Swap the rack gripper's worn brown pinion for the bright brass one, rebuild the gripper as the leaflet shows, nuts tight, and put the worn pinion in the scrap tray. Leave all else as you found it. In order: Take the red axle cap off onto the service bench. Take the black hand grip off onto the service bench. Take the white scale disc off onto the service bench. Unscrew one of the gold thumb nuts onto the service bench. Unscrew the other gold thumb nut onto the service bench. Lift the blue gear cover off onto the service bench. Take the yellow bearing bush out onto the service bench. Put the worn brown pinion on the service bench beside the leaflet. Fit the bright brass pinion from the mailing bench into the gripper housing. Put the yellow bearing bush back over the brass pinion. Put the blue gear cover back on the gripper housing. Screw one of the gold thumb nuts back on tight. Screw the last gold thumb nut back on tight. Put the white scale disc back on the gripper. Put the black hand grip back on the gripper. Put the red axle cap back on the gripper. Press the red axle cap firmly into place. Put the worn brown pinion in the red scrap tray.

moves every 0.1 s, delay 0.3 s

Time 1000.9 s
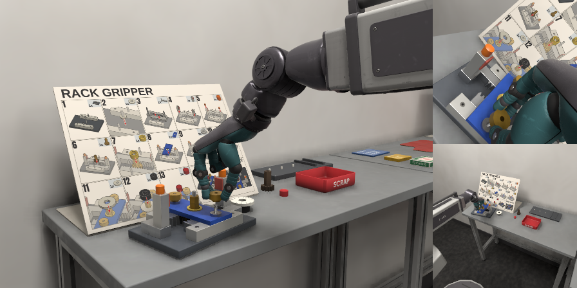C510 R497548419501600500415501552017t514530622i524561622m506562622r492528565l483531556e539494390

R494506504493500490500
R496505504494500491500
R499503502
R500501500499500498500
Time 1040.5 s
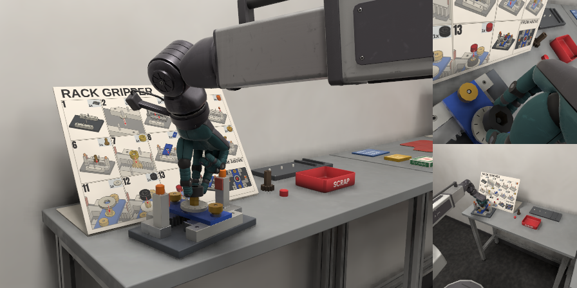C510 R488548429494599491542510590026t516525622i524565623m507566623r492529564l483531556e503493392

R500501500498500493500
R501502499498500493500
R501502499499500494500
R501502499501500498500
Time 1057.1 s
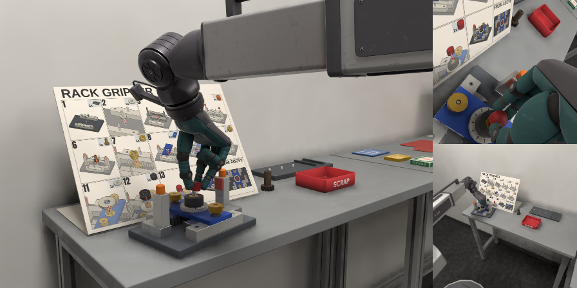C510 R488546429487599490566516573013t515532622i524561622m506560623r493529564l483531557e499490397

R500500498
R498500499
R497500499503500497500
R498500499507500494500
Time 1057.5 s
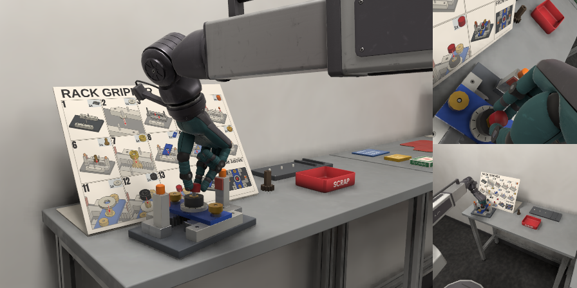C510 R488546429486598488566518573013t515532622i523561622m506560623r493529564l483531557e499490397

R498501499509500492500
R498501499509500493500
R499501500505500495500
R500501501502500498500
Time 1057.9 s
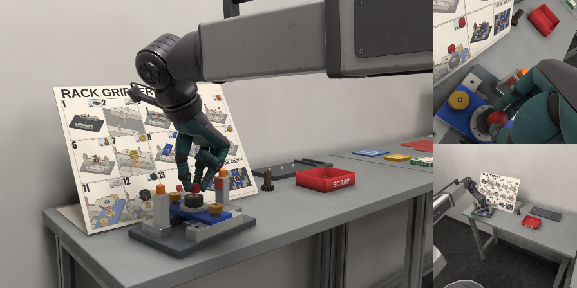C510 R488546428490599493567512573013t515532622i523561623m506560623r493529564l483531557e497491395

hold
hold
hold
R500501501
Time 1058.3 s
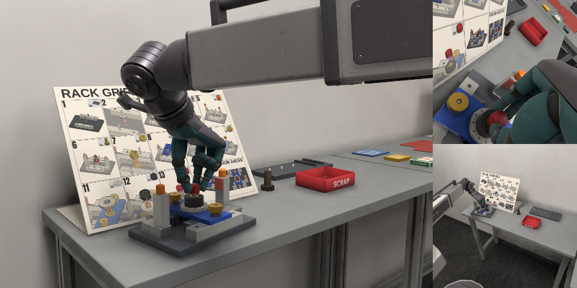C510 R487547428497600501567501574013t515532622i523561622m506560623r493529564l483531557e494494391

R500503501
hold
hold
hold
Rt500507498i499496499m500495498
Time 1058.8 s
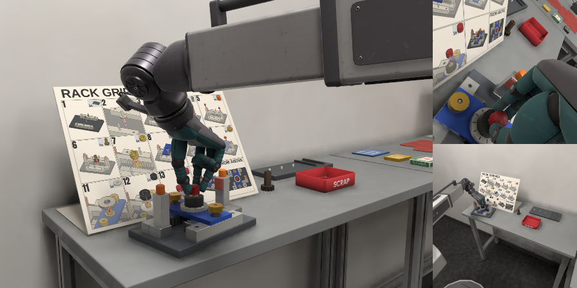C510 R487547428497600501567501574013t515532622i523561622m506560623r493529564l483531557e493495391

Rt501500500i500501500m500499500r500500501
Rt500499500m500501500r500500501
Ri500501500m500501500r500500499
Rt500500499i500501500m500501499r500500499
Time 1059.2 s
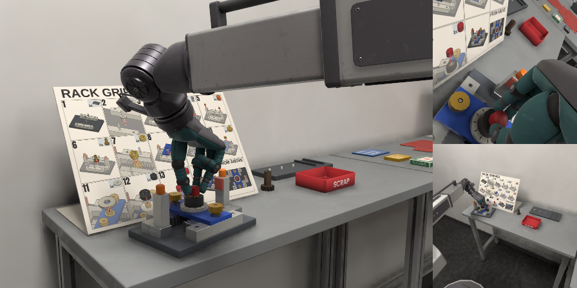C510 R487548428497600501567501574014t514531622i523561622m506560623r493529564l483531557e493495391

R501499501t500499499i500501500m500501499
R501497501t500495500i500505501m500506500r499500500
R500495501t500494500i500507500m500509500r499500504l499501504
R500492501499500498500r499502509l499500508
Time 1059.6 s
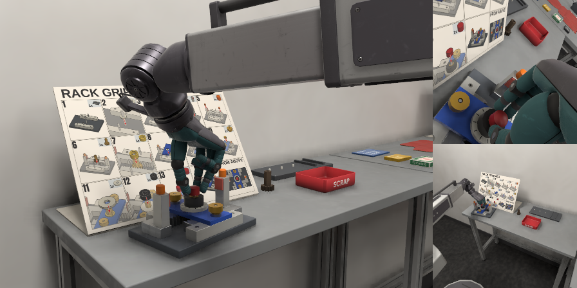C510 R487547428497600501567501574017t515530622i523563623m506562623r493529565l483531557e493495391

R500490501499500497500t500499501m501503500l500500506
R502491503499500498500r500501506l500501508
R504493506t500501500r500501505l500501506
R508497510r500501503l500501505
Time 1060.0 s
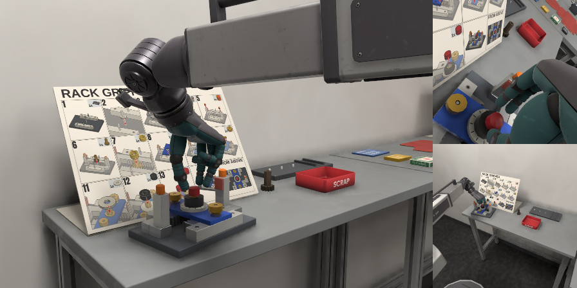C510 R487545428499600501567500574030t515524621i523569623m506570623r492530571l482531563e493493391

R509500512r499501502l500501503
R508502509
R504504505
R502505502l500500501
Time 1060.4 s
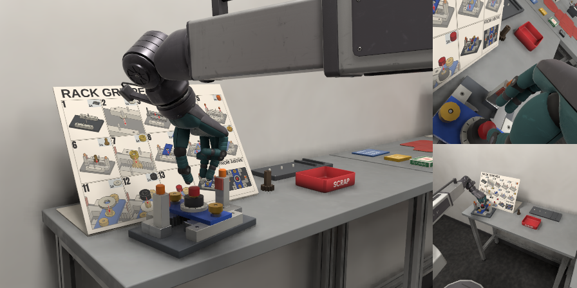C510 R489543431500600500567500574030t515525622i523570623m507570623r492531577l482532569e494491393

R500506501
R500505501
R500505501
R501506501t500499501
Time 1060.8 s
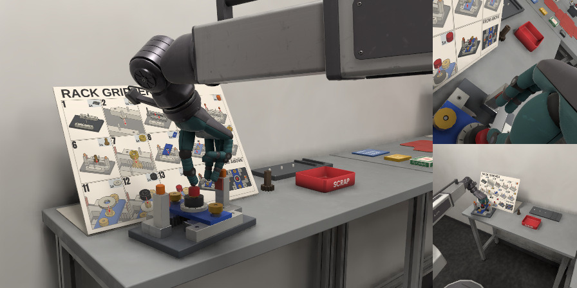C510 R491544433500600500567500574030t515525622i523570623m507570623r491531578l482532570e495492395

R500507501
R500507501
Rt500498501
R501503502
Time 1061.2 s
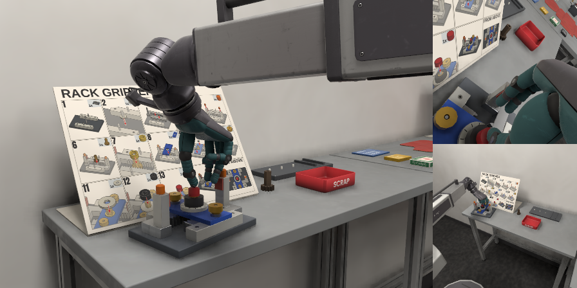C510 R491545432499600500567500574029t515526621i523570623m507570623r491531578l482532570e496493395

R501499502
R500495501t500498502
R499491500
R496491496t500501500
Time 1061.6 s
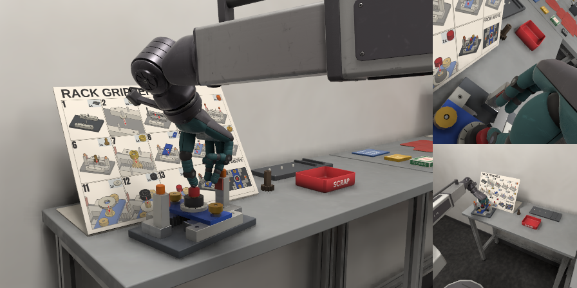C510 R491545433499600500567501574030t515525622i523570623m507570623r491531578l482532570e496493395

R493494492
R491497491t500501499
R493499493
R496500497
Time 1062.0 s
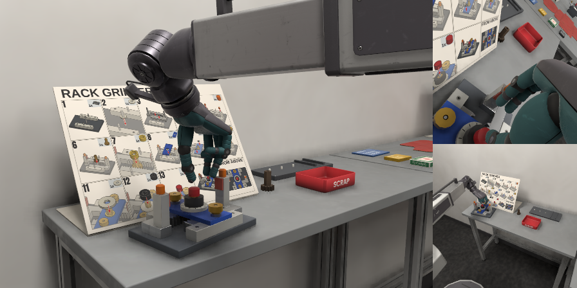C510 R490542431500600500567500574031t515524623i523570623m507570623r491531578l482532570e495490395

hold
R500500501
hold
hold
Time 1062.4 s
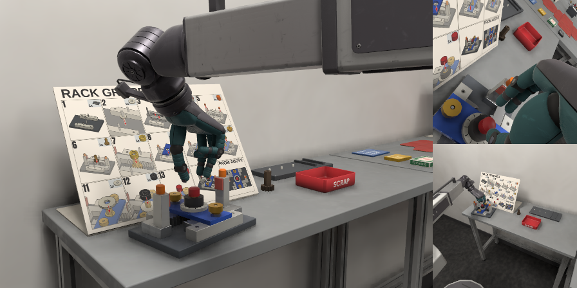C510 R488541429500600500567500574030t515525622i523570623m507570623r491531578l482532570e493490392

Rt500496501i500505501m499497499
Rt499486502i498516500m499487493
Rt500474501i496526498m499477481
Rt500471499i494527495m500473471
Rt500478498i494518496m501481477
Ri496509497m501490483
Rm500496491
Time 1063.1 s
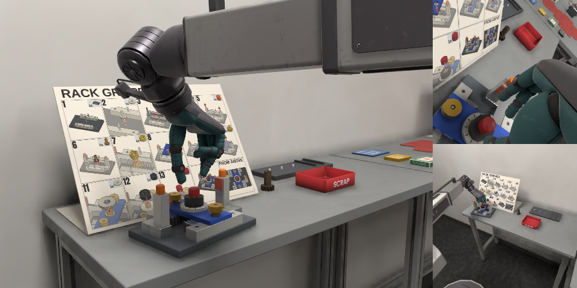C510 R487541429500600500567500574044t515512624i521585623m505557615r491531578l482532570e492489392

hold
R501498502t500501500i500498501
R503490505500499500500t501505500i500495502
R506482511500497500500t501509500i500492502
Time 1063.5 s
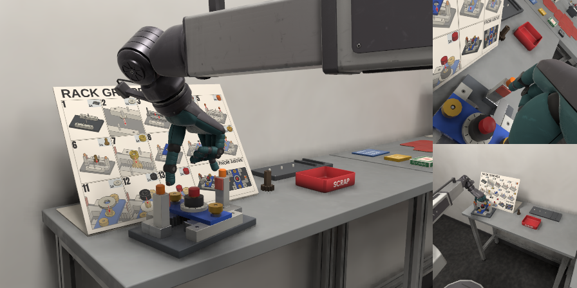C510 R487541429500600500567500574065t515490622i516604618m506537589r491531578l482532570e492489392

R514482524500493500500t500511500i499491503
R521488536500489500500t500511500i500491502
R526496544500486500500t500511500i500493502
R528502548500485500500t500511500i500492501
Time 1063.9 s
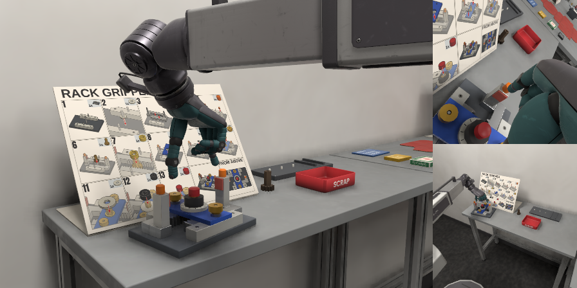C510 R489537430500600500566500575058t515495622i516599620m506537587r491531578l482532570e494486393

R529505548501485500500t500509500i500491501
R529506547501485500500t500506500i500490501
R529505546501484500500t500505500i500489501
R529504547501484500500t500504500i500489500
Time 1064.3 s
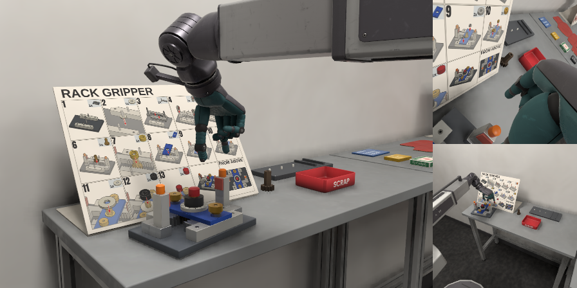C510 R498535447500600499551501586039t515508622i515589622m506536587r491531578l482532570e506484405

R528503547500485501500t500505500
R528504547500485501500t500506500
R528507547501485500500t500507500i500498500
R528511547501485500500t500497500i500498500
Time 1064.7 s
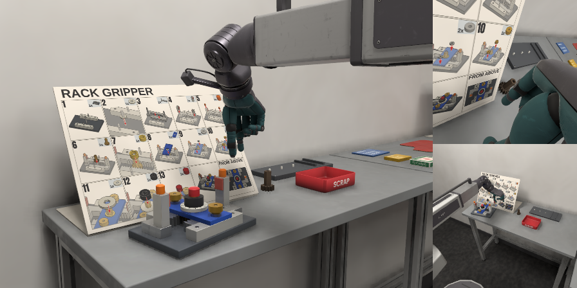C510 R510536467500600500530500595025t515516622i516575623m506536587r491531578l482532570e521486420

R526518544501486500500t500504498i500491499m500499498r500499498l501500499
R523523540501488501500t500502500i500499500m500500499r501500500l501500501
R516526528501491501500t500505499i500498500r500500499l501500501
R509525515t501509498i501494499m501499498r500499497l501500499
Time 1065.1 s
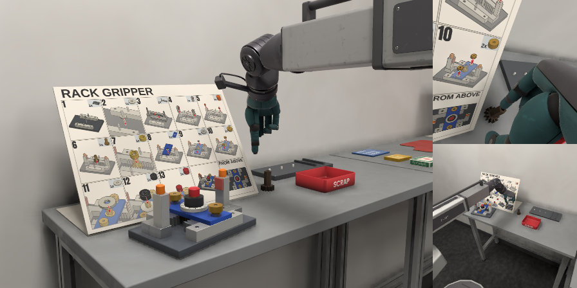C510 R522539486500600499509501600017t515522622i516571623m506536587r491531578l482532570e535488437

R503517506501498500500t500501500i500502500m500500501r500500499l500500501
R501507502i499504500
R500501500500500500500r500500501
hold
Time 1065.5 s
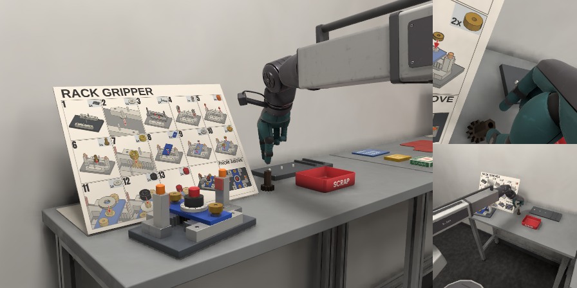C510 R529549498500600500496500600010t515526621i516566623m506536586r491531578l482532570e544496448

R500501500
R501508500500498500500
R503515500500496500500
R502518500
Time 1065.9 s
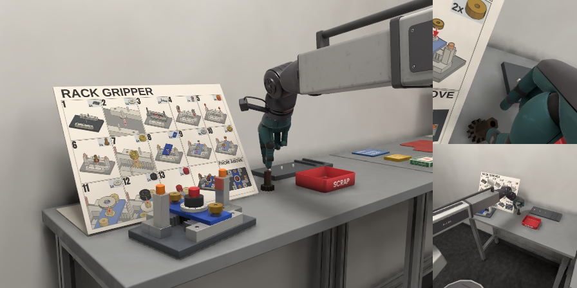C510 R529551498500600500495500600013t515525622i515569623m506536587r491531579l482532571e545498448

R501518500
R500514500
R500510500
R499505499
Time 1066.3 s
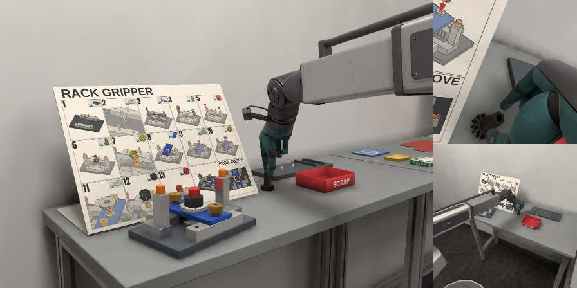C510 R530557498500600500492500600013t515525622i515569623m506536587r491531579l482532571e546502448

hold
hold
R500500501
Rt500502500
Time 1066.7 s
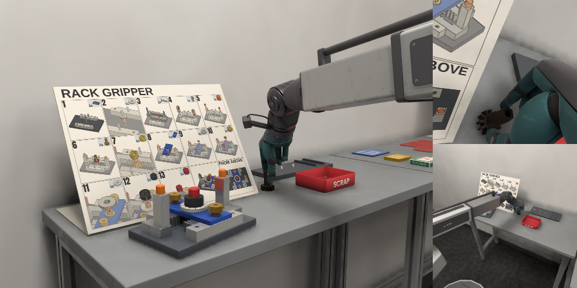C510 R530560498500600500492500600013t515525622i515569623m506536587r491531579l482532571e546506448

Rt500505500i500498500
R500501502
Rt500504500i500497500
Rt499504500i500497500
Ri500497500
Rt500504500i501496499
Rt500504500i501495499
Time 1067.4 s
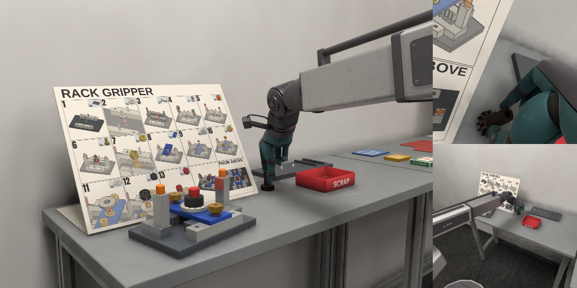C510 R530561498500600500492500600007t515530622i515567623m506536587r491531579l482532571e546506449

Rt500504500i500498500
Rt500499500i499504501
Rt502511496i501495499m500499498r500500498l501500499
Rt503522490i503482494m501498496r500499496l501499497
Rt504532483i505469488m501498496l502499496
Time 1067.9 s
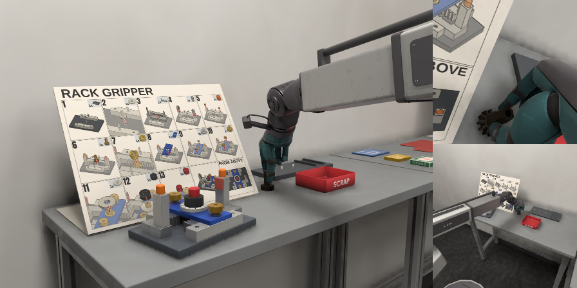C510 R530561498500600500492500600001t515534622i516563622m506536587r491531579l482532571e546506449

Rt504529485i505470488m500498496r500499496l502499496
Rm500498496r500499496l502500496
Rm500498496r500499496l502500496
Rm500499496r500499496l501499496
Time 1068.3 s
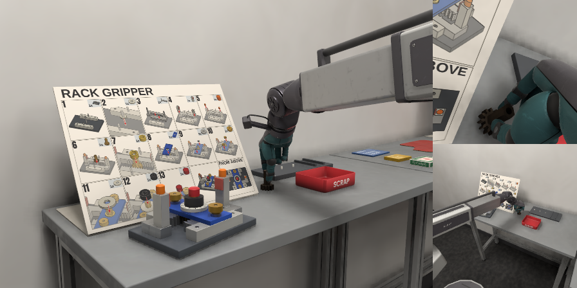C510 R530561498500600500492500600000t515538621i517562622m507534583r492530575l483531567e546506449

Rm500499496r500499496l501499496
R499500499m500499496r500499496
Rm500499496r500499496l500500498
Rm500499496r500499496
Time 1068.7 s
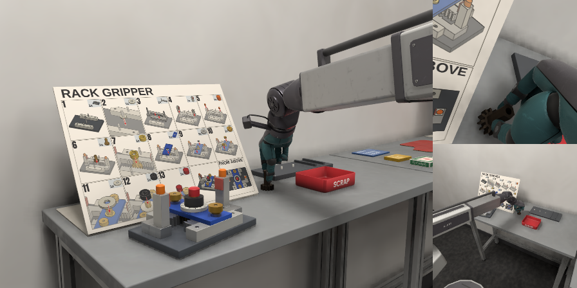C510 R530561498500600500492500600000t515538621i517562622m506533579r492529571l484530562e546506449

hold
Rm500500497r500500496l500501499
R500499501
R500498501
R500497501t506528485m500501498r500501497l501501499
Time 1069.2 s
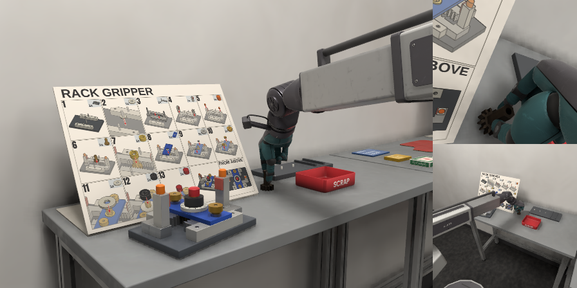C510 R530561498500600500492500600000t515538621i517562622m507531574r492528567l483530559e546506448

R500496500
R500494500
R500492500
R501491501
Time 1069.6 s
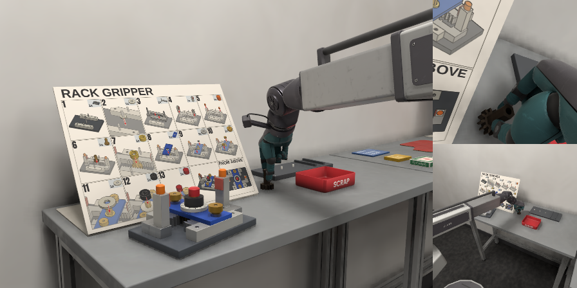C510 R530560498500600500492500600000t515538621i517562622m507532571r492529565l483531557e546506448

R501490501
R500492501
hold
hold
